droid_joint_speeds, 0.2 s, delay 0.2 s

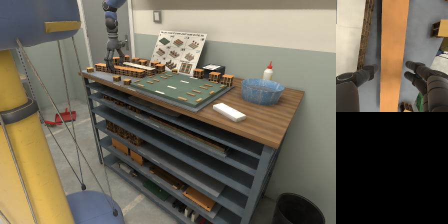R joints 95 13 -126 102 -55 -1 8, 670 10 945, -2 0 -100, -98 19 2, 67, tips 0 -45 177, 15 44 178, -15 44 178. Torso joints 922. Base. Camera -479 -688 1267, 85 24 -46, 28 -96 1

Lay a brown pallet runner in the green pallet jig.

[0.00, 0.00, 0.00, -0.01, 0.00, 0.00, 0.00, 0.62, 0.000, 0.024, 0.000, 0.000, -0.035, -0.002, 0.000, -0.035, -0.002, 0.000, 0.000, 0.000, 0.00]
